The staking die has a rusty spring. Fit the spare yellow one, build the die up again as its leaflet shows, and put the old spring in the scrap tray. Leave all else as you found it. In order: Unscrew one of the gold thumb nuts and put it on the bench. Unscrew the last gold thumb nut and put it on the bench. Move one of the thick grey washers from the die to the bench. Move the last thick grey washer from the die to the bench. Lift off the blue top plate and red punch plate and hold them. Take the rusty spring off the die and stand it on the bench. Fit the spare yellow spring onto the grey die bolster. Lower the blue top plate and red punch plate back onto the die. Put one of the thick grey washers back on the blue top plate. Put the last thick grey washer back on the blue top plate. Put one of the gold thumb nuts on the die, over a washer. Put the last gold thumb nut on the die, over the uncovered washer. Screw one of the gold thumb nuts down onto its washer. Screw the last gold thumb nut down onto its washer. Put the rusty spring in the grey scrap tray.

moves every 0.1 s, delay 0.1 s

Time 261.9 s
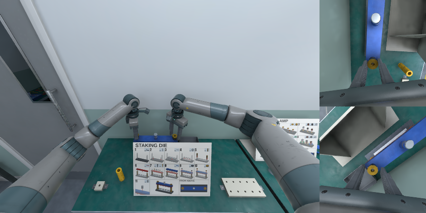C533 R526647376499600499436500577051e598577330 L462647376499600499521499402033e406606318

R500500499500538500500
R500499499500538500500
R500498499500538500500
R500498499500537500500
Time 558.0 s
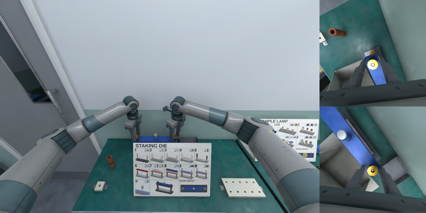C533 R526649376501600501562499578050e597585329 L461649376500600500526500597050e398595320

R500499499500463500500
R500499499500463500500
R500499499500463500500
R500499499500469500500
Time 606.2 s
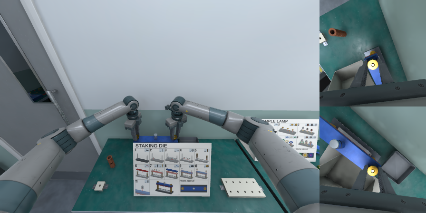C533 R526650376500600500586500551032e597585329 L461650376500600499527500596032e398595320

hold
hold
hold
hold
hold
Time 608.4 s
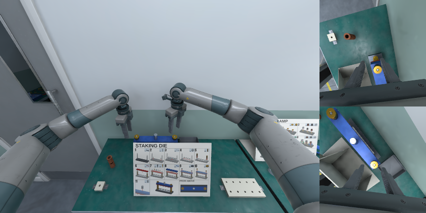C533 R523628375500600500569500572057e596572332 L447638372500600501506499600051e384587314

R492476497500481500500 L468508476499495500500
R492476497500482500500e491478505 L471510473499497500497
R492476497500482500500e493473504 L471510471
R493475498500482500500 L471511470
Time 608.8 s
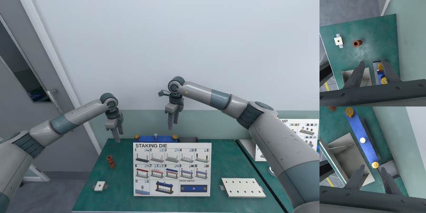C533 R520620375500600500551500586054e594565333 L435641364500600500500500600052e373589305

R493476498500482500500 L472510470500499500500
R493476497500482500500 L474512470
R493477497500482500505e490481503 L476513473
R493476497500482500500e491479502 L481519479499499500504
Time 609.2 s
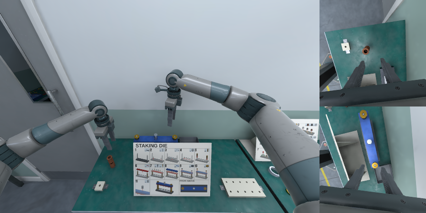C533 R517611374500600500530500595058e591558334 L425646354501600501499499600052e363590294

R493477498500482500497e490480502 L488525486
R494479497500483500500e491480501 L494531493500499501497
R495480498500484500500e493477500 L499532498500500501500
R497483498500487500500e494481500 L501527499
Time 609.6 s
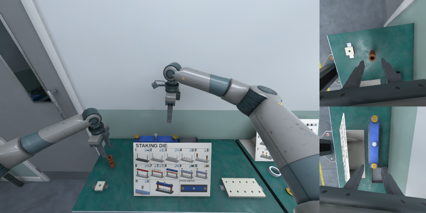C533 R515605374500600500511500599056e590553335 L421654350500600500498500600053e361592290

R498487498500491500500 L501519499
L501510499
hold
hold
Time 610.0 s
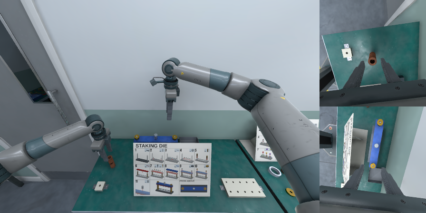C533 R514600373500600500498500600056e588547334 L421662350500600500498500600053e362596289

hold
R501499498
hold
L501500498500500500503
L501503498
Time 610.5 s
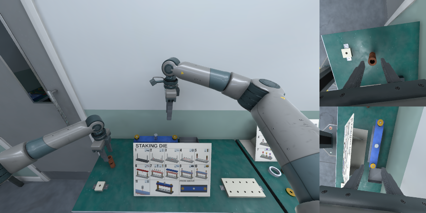C533 R513600373500600500499500600056e588547334 L421663350500600500498500600054e362596289

L501507498500500500493
L501512498
L501516498500500500493
L501518498
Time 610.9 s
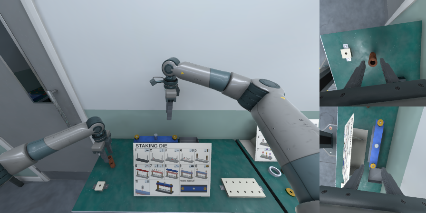C533 R513600373500600500499500600056e588547334 L421667349500600500498500600044e362598288

L500517498
L501512498
L501507499
hold
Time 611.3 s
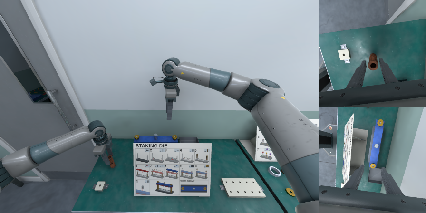C533 R513600373500600500499500600056e588547334 L421672349500600500498500600044e363600288

L501500499501500500503
hold
L501499498500500500493
hold
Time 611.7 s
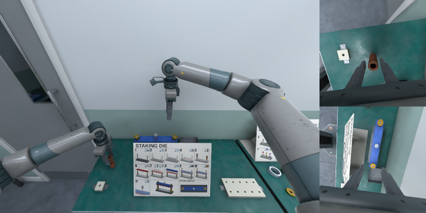C533 R513600373500600500499500600056e588547334 L421672349500600500498500600047e362600287

L501499499500500500493
hold
L501499499500500500493
hold
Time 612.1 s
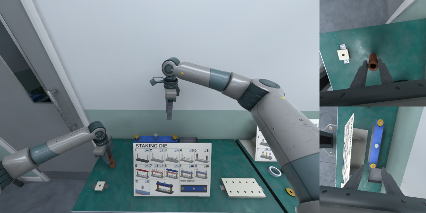C533 R513600373500600500499500600056e588547334 L421672349500600500498500600030e362600287

L500499499500500500493
hold
hold
hold
L501498499
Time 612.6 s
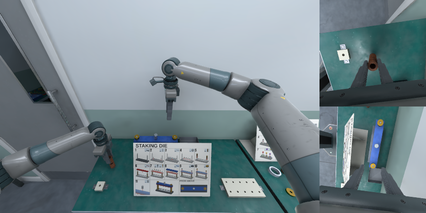C533 R513600373500600500499500600056e588547334 L421672349501600500498500600030e362600287

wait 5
L502498499
hold
hold
hold
L501491499500500499500
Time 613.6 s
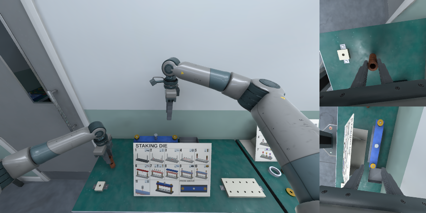C533 R513600373500600500499500600056e588547334 L421672349500600500498500600030e362600287

L501484499500500497500
L502479499500500493500
L504479499500500489500
L505483499500500485500
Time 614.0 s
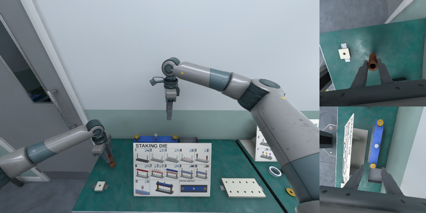C533 R513600373500600500499500600056e588547334 L422668349506600500498500600030e360598285

L506488499500500482500
L507492499500500480500
L507493499501500480500
L506493498501499480500
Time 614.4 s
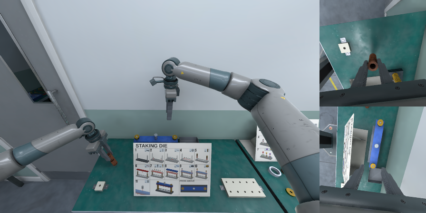C533 R513600373500600500499500600056e588547334 L424664349528596500499501600030e355597279

L506492498501499481500
L506491499500500481500
L506491499500500480500
L506491499500500480500e496505489
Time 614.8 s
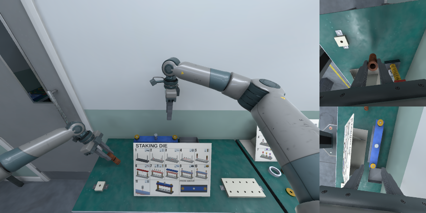C533 R514600373500600500499500600056e588547334 L425662349547588501498500600030e353598273

L506492499501500480500e497506489
L505491499501500481500
L505491498501500481500
L504490499500499481500
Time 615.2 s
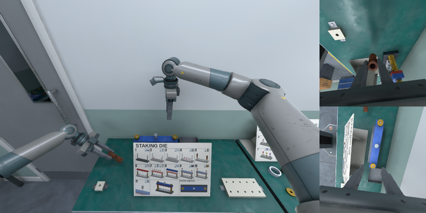C533 R514600373500600500499500600056e588547334 L427659349569572501498500600030e351600268

L504491499500500482500
L504493499500500486500
L503495499501500490500
L502496499
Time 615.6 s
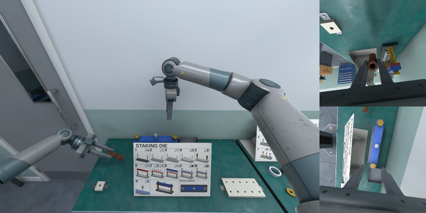C533 R514600373500600500499500600056e588547335 L428657349582557502498500600030e353604266

hold
hold
hold
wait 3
L501499498
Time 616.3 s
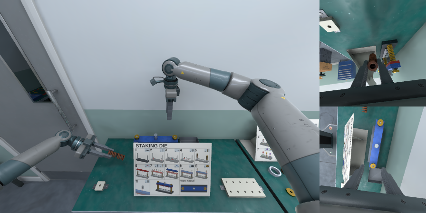C533 R514600373500600500499500600056e588547334 L429656349584554502498499600030e353605265

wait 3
L502492500500500497500
L503484501500500494500
L504473503500500490500
L504462505500500486500
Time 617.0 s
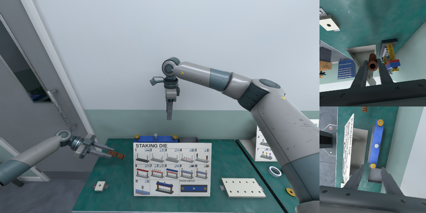C533 R514600373500600500499500600056e588547334 L429655349585552502498500600030e353605265

L505454506500500482500
L505448506500500480500e505504507
L505447507500500480500
L506447509500500481500
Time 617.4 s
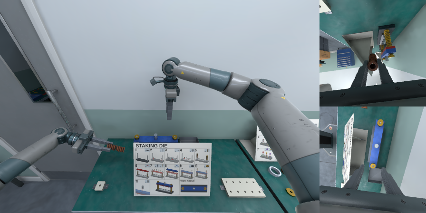C533 R514600373500600500499500600056e588547334 L430640351594534502498500600030e354606266

L512451512500500482500
L519456516500500484500
L529461522500500488500e519509527
L536465527500500491500
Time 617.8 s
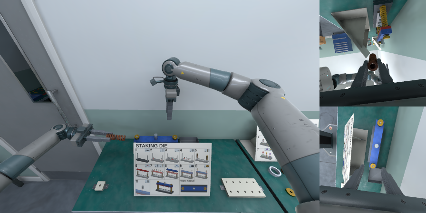C533 R514600373500600500499500600056e589547335 L435621357599511502498500600030e358610272

L541468529500500493500
L543471527500500493500
L546477523500499494500
L550483518500499496500e526507527
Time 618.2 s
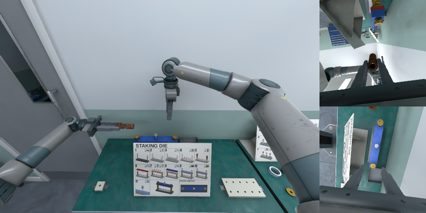C533 R514600373500600500499500600056e588547334 L447612366600503501499501600030e365612281

L554491511e524507523
L557495506e524508521
L559500502e525511519
L560500501e527511519
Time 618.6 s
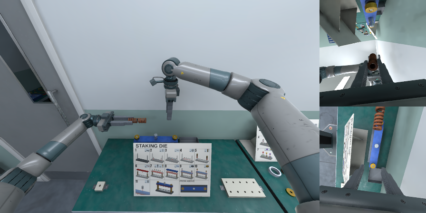C533 R514600373500600500499500600056e588548334 L467608372600500502498501600030e375615290

L559500500e528510519
L558500501e529509519
L555501500e529508519
L551500501e529507518
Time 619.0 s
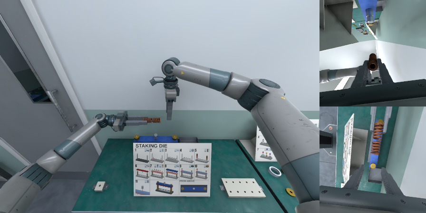C533 R513600373500600500499500600056e588547334 L488609373600500502498501600030e384619296

L541500500e525505515
L530499500e519504512
L516499499e512502507
L507499499500500499500e507502504
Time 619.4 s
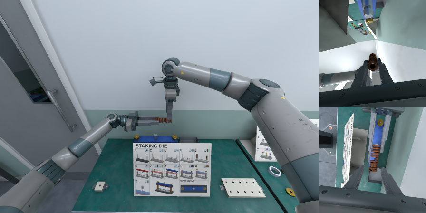C533 R513600373500600500499500600056e588547334 L500609374600500502498501600030e389620300

hold
hold
hold
R498501499500500500503 L501498498
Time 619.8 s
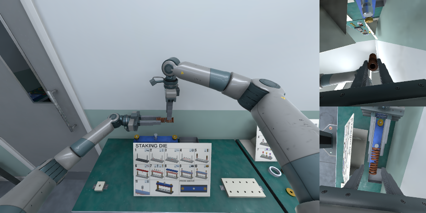C533 R513600373500600500499500600056e588547334 L502609374600500502498501600030e390620300

R495503499500500500496
R492507500500500500495
R491511500
R491516501500500500496
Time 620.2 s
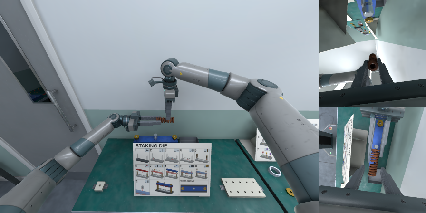C533 R511602373500600500499500600054e586548335 L502609374600500502498501600030e390620300

R492519501
R495519500500500500496
R498518499
R500514498501500500496
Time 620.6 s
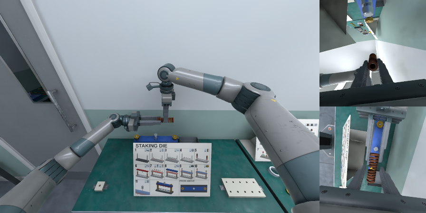C533 R509608374500600500499500600046e584552336 L502609374600500502498501600030e390620300

R501511498
R501506498
hold
hold
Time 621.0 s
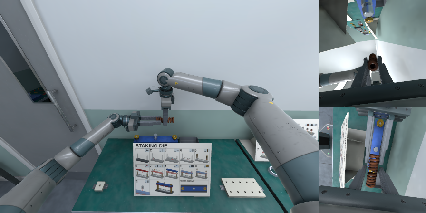C533 R508612374500600500499500600042e584554336 L502609374600500502498501600030e390620300

R501499499500500501495
hold
R501499498500500500495
hold
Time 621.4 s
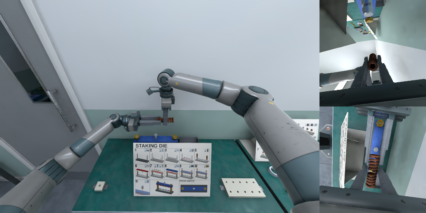C533 R509613374500600500499500600032e585554336 L502609374600500502498501600030e390620300

R500499498500500500495
hold
hold
hold
R501499499500500500495
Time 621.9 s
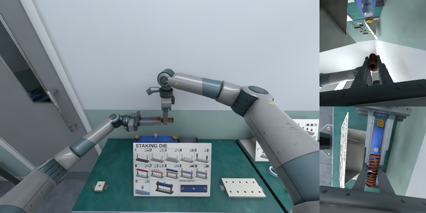C533 R509613374500600500498500600030e585554336 L502609374600500502498501600030e390620300

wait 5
R502498499
hold
hold
L500499499501500500528
hold
hold
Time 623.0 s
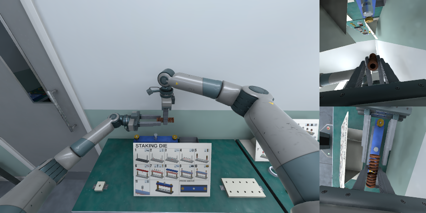C533 R509613374500600500499500600030e585554336 L502609374600499502498500600058e390620300

hold
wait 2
R507499499500499500500 L497499498
R515499499500498500500 L493498498
R528499500500497500500 L487497499
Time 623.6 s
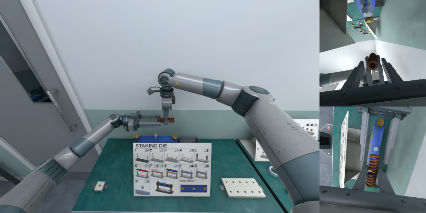C533 R510613374500600500498500600030e585554336 L502609374600499502498500600058e390620300

R538499500500496500500 L483497499500500500504
R544501501500494500500 L479497498
R544503501500492500500 L477497497500500500497
R538505502500488500500 L475497497
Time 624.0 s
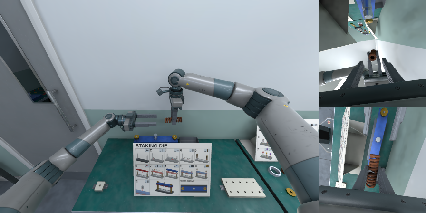C533 R525613375500600500491500600030e598555332 L494608373600499502498500600059e386619297

R530506504500485500500 L475496498
R524508505500483500500 L474497499e489493496
R521509506500482500500 L473497499
R521509507500482500500 L473497499
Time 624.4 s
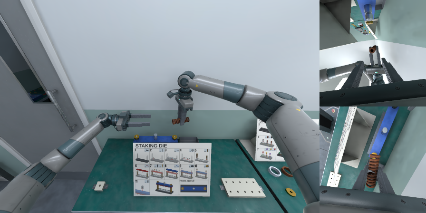C533 R534617377500600500471500596030e605558329 L484608373600499502498500600059e381617295

R521509507500481500500 L474497499500500500503
R521508506500481500500 L475497499
R521509506500482500500 L475497498
R520509506501482500500 L475497498
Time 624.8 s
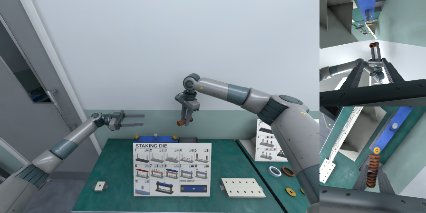C533 R542620380499600500450500586030e609560328 L475607373600500502498500600062e377616292

R520509507501482500500 L474497499
R520508507501481500500 L475497498500501501500e491492498
R520508507500481499500 L475497496500501501503e489490497
R520508507500481499500 L477496494500500503500
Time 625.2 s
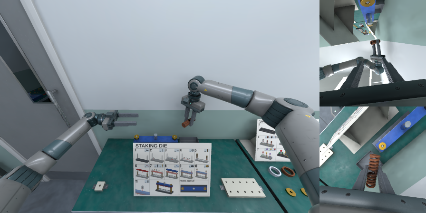C533 R548624383499600500433499574030e612561326 L467606373600500502498500600065e374615291

R520509506500482500500 L477498492500500504500
R520510506500482500500 L479497489500500506500
R520511506500482500500 L480497486500500507505
R517516506501481500500 L482497485500500508500
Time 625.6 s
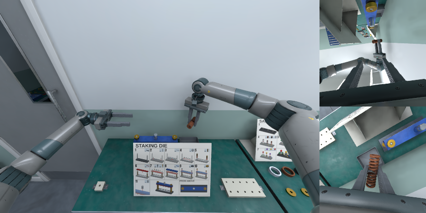C533 R555627385500600500418500557030e615563325 L459606370600505502498501600070e369611287

R514523505501481500500 L481497484500500508500
R511531504501481500500 L482497483500501509500
R510537504500482500500 L482497483500501509505
R509541504500483500500 L482497483500501509500
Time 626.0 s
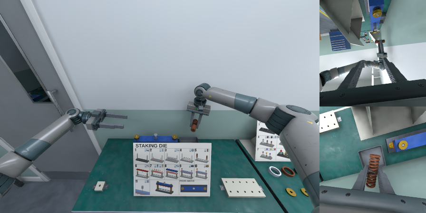C533 R559637388500600500407499536030e616567324 L452605365599516502498501600075e362605283

R508545503500484500500 L482497483500500509500
R506547502501488500500 L481498483500500509500
R504548501501493500500 L481498483500500509504e486481490
R502548500 L482498484500501509500e487482491
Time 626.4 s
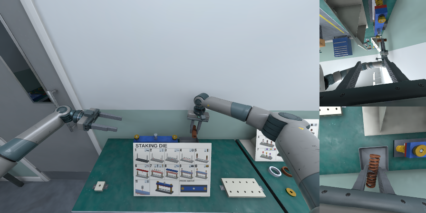C533 R562655389500600500402500519030e615577323 L445605359596528502498501600079e354597276

R501545499 L484497486500501508500e489483493
R501536498 L487497489500501506500
R500525498 L491497491500500504500
R500512499 L495498494
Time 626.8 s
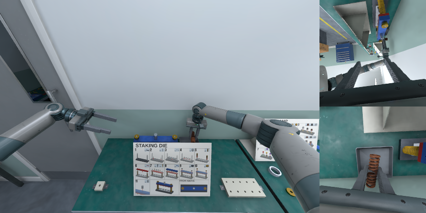C533 R562668390500600500402500518030e613583323 L440604355594535501498501600079e351592274

hold
hold
hold
hold
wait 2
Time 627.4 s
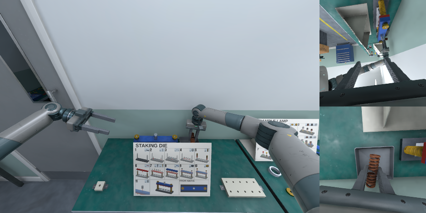C533 R562671390500600500402500518030e613585323 L439604354593536502498501600079e350591273

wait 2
R500502499
R500507499
R499515498
R499521497
R500525496
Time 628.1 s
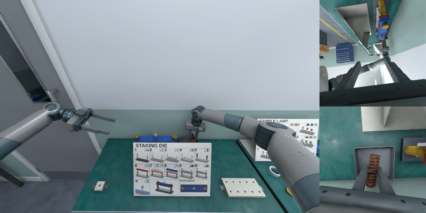C533 R562674390500600500402500518030e612586323 L439604354593536502498501600079e350591273

R501525496
R501520497
R501514497500499499500
R501507498
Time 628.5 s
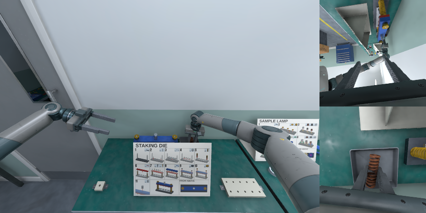C533 R562683389500600500402500518030e610591322 L439604354593536502498501600079e350591273

hold
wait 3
R500499499
R500500499
R500502499
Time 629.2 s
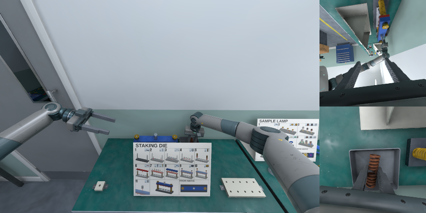C533 R562684389501600500402501517030e609592322 L439604354593536502498501600079e350591273

R501503499
R501503499500501501500
R502504499
R501505499
